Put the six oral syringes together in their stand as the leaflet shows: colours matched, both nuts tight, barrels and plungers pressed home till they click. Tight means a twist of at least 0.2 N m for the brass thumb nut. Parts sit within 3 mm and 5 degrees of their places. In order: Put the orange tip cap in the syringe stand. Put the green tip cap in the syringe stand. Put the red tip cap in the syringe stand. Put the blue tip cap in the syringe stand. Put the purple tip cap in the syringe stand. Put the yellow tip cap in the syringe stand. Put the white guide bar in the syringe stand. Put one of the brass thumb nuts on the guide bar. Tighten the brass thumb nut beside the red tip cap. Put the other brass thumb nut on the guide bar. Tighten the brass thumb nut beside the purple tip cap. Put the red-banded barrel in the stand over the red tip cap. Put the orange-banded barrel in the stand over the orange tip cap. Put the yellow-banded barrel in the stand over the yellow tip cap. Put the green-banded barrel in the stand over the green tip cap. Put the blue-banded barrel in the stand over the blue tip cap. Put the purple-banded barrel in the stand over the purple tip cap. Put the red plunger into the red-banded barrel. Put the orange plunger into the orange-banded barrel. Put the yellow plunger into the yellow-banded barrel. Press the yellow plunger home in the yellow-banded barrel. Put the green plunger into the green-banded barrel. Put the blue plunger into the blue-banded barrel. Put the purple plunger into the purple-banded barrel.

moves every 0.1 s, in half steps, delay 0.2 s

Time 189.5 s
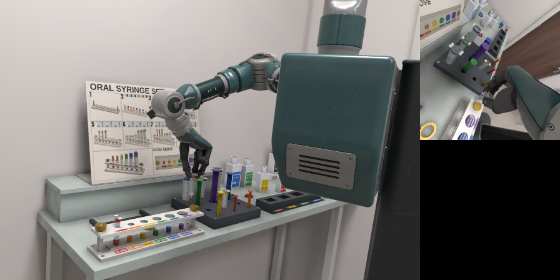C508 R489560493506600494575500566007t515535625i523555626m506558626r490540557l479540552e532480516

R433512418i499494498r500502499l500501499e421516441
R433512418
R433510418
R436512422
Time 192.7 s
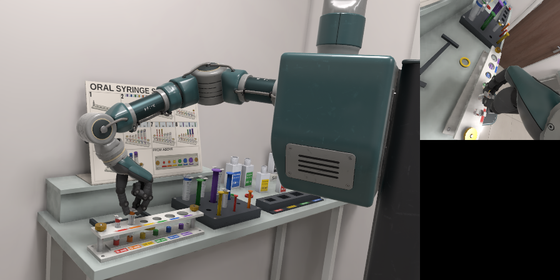C508 R461575459503600492580502560007t515535625i524555626m506558626r490542556l478542551e501494488

hold
hold
hold
R502502496t500506499i499497499m500497499
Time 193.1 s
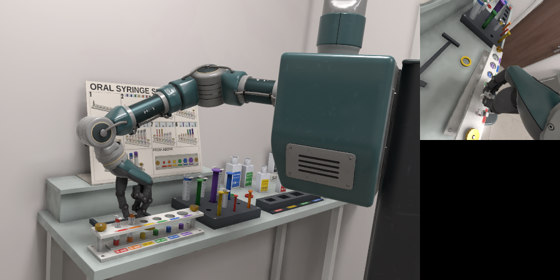C508 R461577459503600492580502560007t515535625i524555626m506558625r490542556l478542551e501495487

Rt501500500i500500501m500499500
Rt500499500i500501500m500501500
Rt500499500i500502500m500502500
Rt500499500i500503500m500503500
Rt500498500i500503500m500503500
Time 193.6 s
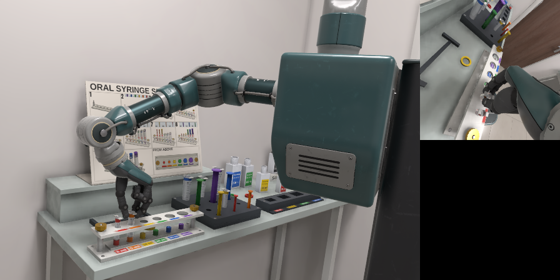C508 R461577459503600492580502560010t515532625i524556626m506559626r490542556l478542551e501495487

Rt500495499i500507499m500505500r500500503l501498502
Rt500497499m500503500r500499504l501498503
Rt500499500r500497504l500498506
Rr500499505
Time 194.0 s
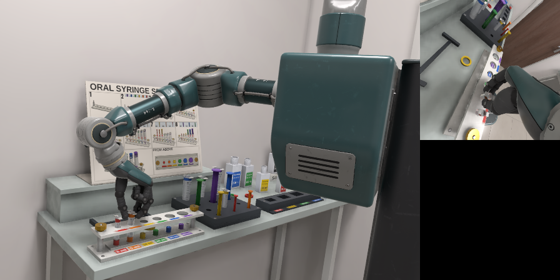C508 R461577459503600492580502560020t515529624i524563625m506564626r490542559l479540553e501495487

R501488498t500501500r500500504
R501472498r500501503l501500502
R513464509t500497500i500503500m500504500r500500502
R531468531502500501500r500500502l500500502
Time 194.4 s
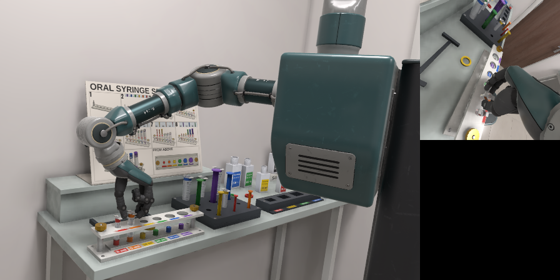C508 R461574459503600492580502560020t515530624i524564625m506564626r490541564l478539558e501493488

R551476553502498501500l500500501e538466551
R565488570502498501500
R572496576502498501500
R574498577503496499500
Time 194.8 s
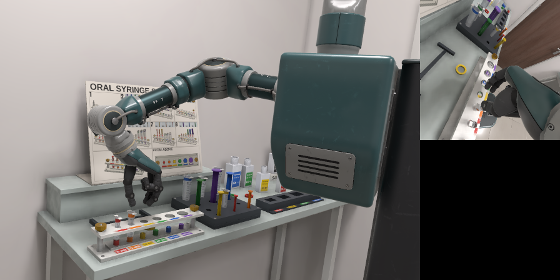C508 R470570470502600493579503561026t515526625i524567625m506568626r490541566l479539559e510487498

R572498576504496500500
R572498576
R572498576504498500500
R572498576504496500500
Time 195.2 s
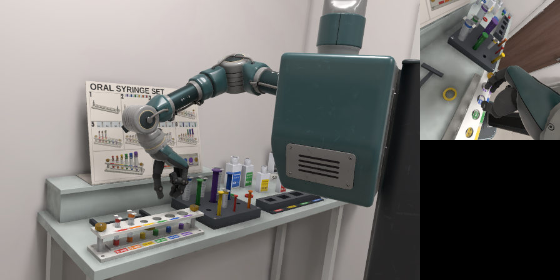C508 R484569485502600495578502563027t515526625i524567625m506568626r490541566l479539559e525483512

R572498576e583486541
R574498577504498502500
R572498576504496500500
R572498576504496500500
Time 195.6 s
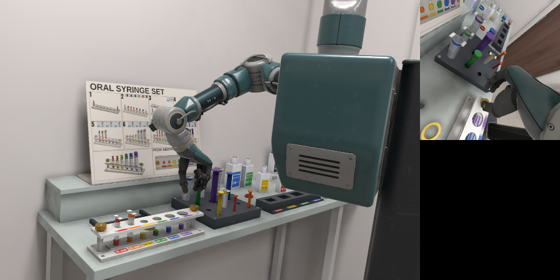C508 R499569502501600496577502564027t515526625i524567625m506568626r490541566l479539559e544481522

R571498575
R570498572504498500500e604522523
R561500563e590526515
R546504546503498499500
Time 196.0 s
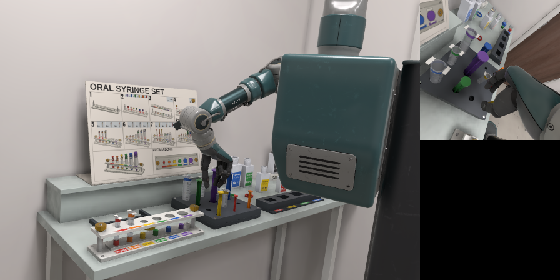C508 R516569521500600499575501566027t515526625i524567625m506568626r490541566l479539559e565483527

R525504525
R510502508
R501500498502500501500
hold
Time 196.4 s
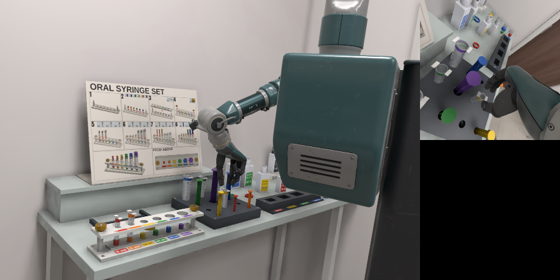C508 R522570528500600499574500567027t515526625i524567625m506568626r490541566l479539559e574485528

hold
R502514496e499516502
R502530496t500505500i500498500m500497500e498528504
R502536496t500507500i500495500m500494500e498528504
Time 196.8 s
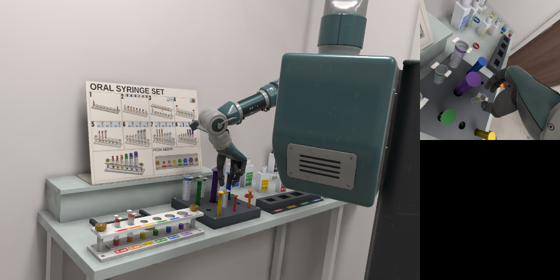C508 R522571528500600500574500567027t515526625i524567625m506568626r490541566l479539559e574486529

R499528497
R499514497t500506500i500495500m500494500
R502504496t500505500i500495500m500494500
Rt500500499i500495500m500497500
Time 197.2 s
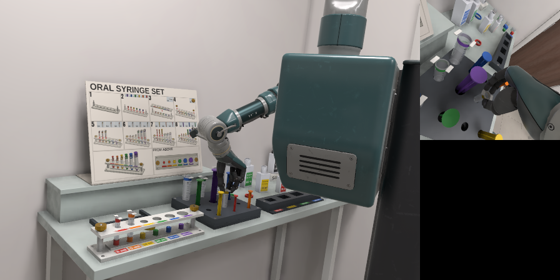C508 R522577528500600500574500567014t515533625i524562625m506562626r490541566l479539559e573490529

Rt500505498i499499499m500498498
Rt501511497i499498499m500497498r500500498l500500498
R499496497t501513496i499498499m500497498r500500497l501500497
R499480497i499496499
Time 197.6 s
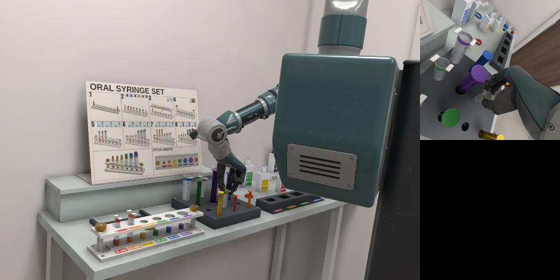C508 R522577528500600500574500567013t515533625i524560625m506560625r490541566l479539559e573490529

R499460497t501510497i499494498m500495498r500500497l501501497
R498442495r500500497
R490434490r500500497l500500498
R457450474r500500497l500500498
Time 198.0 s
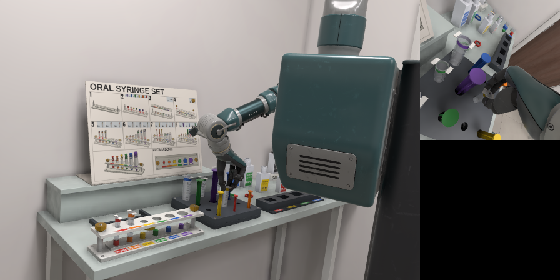C508 R522572528500600500574500567011t515535624i524562626m506560625r490541562l479540556e575488529

R424472456e415478492
R404488447r500501497l500501498e391480486
R401494444
R408496438
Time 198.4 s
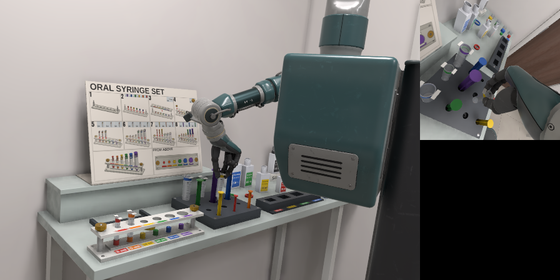C508 R508563520500600500574500567011t515535624i524561625m506560625r490541558l479540553e560483527

R414496432r499501499l500501499
R420496425
R427496417
R436496408e413492450
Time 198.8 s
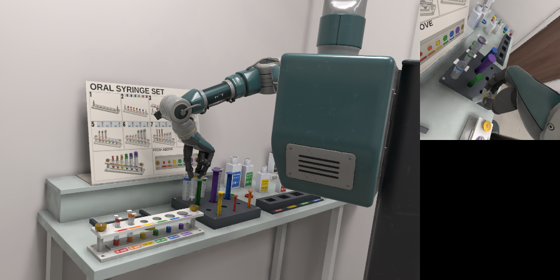C508 R489562506500600500574500567011t515535624i524561625m506560625r490542556l478541551e539483520

R444498403e413478439
R450496400
R455496398
R459496400e431490430
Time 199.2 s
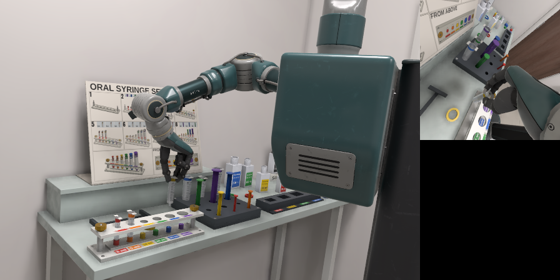C508 R478562489500600501574500567011t515535624i524561625m506560625r490542556l478542551e521481508

R462500406e438486430
R472500426e455496446
R483504447
R493504476
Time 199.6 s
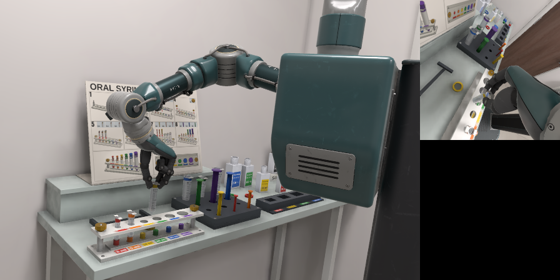C508 R469561469500600501574500567011t515535624i524561625m506560625r490542556l478542551e508480495

hold
R501500498
hold
hold
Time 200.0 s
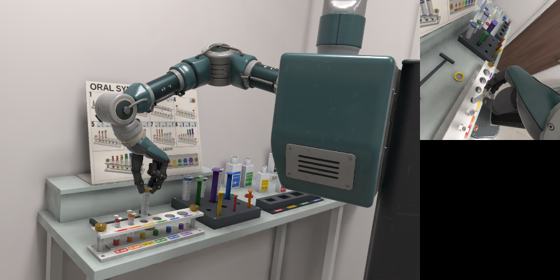C508 R468562465500600500574500567011t515535624i524561625m506560625r490542556l478542551e507480493

hold
hold
R499500497
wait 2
R502498496
hold
R502500496501498498500
R500504496504494497500
